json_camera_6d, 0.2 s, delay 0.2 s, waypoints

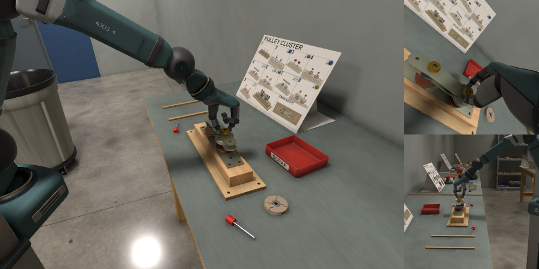R 64 -16 751, 6 86 51, 96 -19 19, 9, tips 10 30 125, 20 63 126, 7 45 69. Base. Camera 505, -7 -86 -51
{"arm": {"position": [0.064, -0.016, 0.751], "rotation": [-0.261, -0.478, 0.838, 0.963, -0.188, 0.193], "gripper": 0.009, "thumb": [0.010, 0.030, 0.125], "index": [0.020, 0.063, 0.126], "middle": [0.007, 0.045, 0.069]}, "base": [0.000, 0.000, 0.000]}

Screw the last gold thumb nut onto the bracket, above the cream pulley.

{"arm": {"position": [0.064, -0.016, 0.749], "rotation": [-0.257, -0.480, 0.839, 0.964, -0.190, 0.186], "gripper": 0.010, "thumb": [0.017, 0.027, 0.124], "index": [0.015, 0.066, 0.126], "middle": [0.007, 0.044, 0.068]}, "base": [0.000, 0.000, -0.001]}
